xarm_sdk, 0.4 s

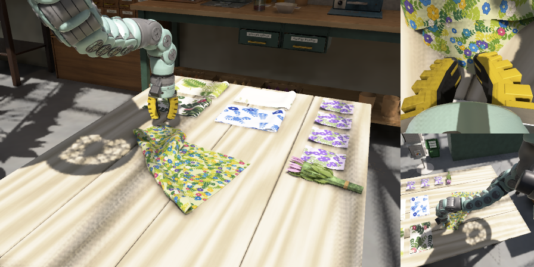R 554 236 49, 0 1 -100, -93 37 0, 18. Camera 233 -797 513, 35 83 -44, 92 -39 2
arm.set_servo_cartesian([554.1, 236.1, 48.9, 179.7, 0.3, -111.5])
arm.set_gripper_position(177)

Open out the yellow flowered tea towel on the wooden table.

arm.set_servo_cartesian([551.5, 243.4, 32.8, 179.5, 0.9, -111.6])
arm.set_gripper_position(160)
